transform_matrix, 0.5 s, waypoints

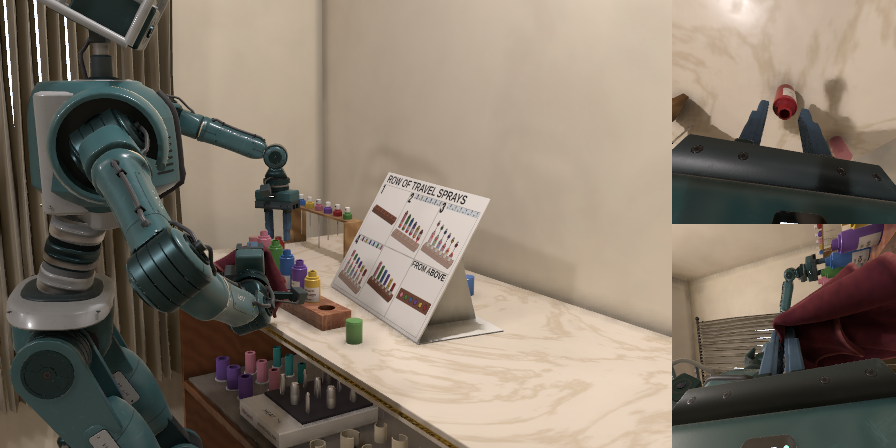R 284 -61 171, 14 95 27, 5 26 -96, 5. L 411 499 76, 2 -1 -100, -76 65 -2, 40. Base. Camera 142 -1433 497, 21 96 -20, 98 -21 0
right matrix: 0.989 0.052 0.142 0.284 -0.151 0.260 0.954 -0.061 0.013 -0.964 0.265 0.171; gripper: 0.005
left matrix: -0.652 -0.758 0.020 0.411 -0.758 0.652 -0.012 0.499 -0.004 -0.024 -1.000 0.076; gripper: 0.040
base: 0.000 0.000 0.000

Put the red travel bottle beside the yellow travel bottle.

right matrix: 0.989 0.051 0.142 0.284 -0.150 0.263 0.953 -0.061 0.011 -0.964 0.267 0.171; gripper: 0.000
left matrix: -0.652 -0.758 0.021 0.411 -0.758 0.652 -0.012 0.499 -0.005 -0.024 -1.000 0.074; gripper: 0.002
